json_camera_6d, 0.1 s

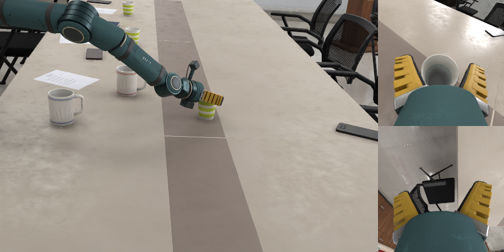R -696 -153 1058, -7 91 40, 99 4 10, 87. L 70 -104 1762, 70 12 71, 64 35 -69, 81. Camera 689, 7 -91 -40
{"right": {"position": [-0.696, -0.153, 1.058], "rotation": [-0.076, -0.407, 0.910, 0.994, 0.035, 0.099], "gripper": 0.087}, "left": {"position": [0.070, -0.104, 1.762], "rotation": [0.334, -0.928, -0.166, 0.635, 0.352, -0.688], "gripper": 0.081}}

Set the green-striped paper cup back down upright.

{"right": {"position": [-0.696, -0.153, 1.058], "rotation": [-0.076, -0.407, 0.910, 0.994, 0.035, 0.099], "gripper": 0.087}, "left": {"position": [0.069, -0.095, 1.764], "rotation": [0.356, -0.922, -0.152, 0.628, 0.357, -0.691], "gripper": 0.080}}
